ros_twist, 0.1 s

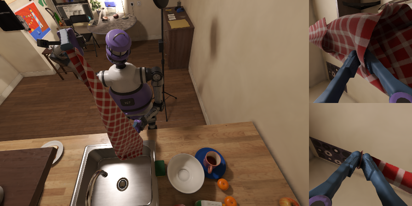R 554 11 812, 89 36 28, 26 10 -96, 1. L 524 75 245, 75 -24 62, 59 -20 -78, 2. Camera 925 241 1004, -63 -1 -78, 6 100 -6

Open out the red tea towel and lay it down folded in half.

right_twist: {linear: {x: 0.000, y: 0.000, z: 0.000}, angular: {x: 0.00, y: 0.00, z: 0.00}}
right_gripper: {position: 0.000}
left_twist: {linear: {x: 0.000, y: 0.000, z: 0.000}, angular: {x: 0.00, y: 0.00, z: 0.00}}
left_gripper: {position: 0.000}
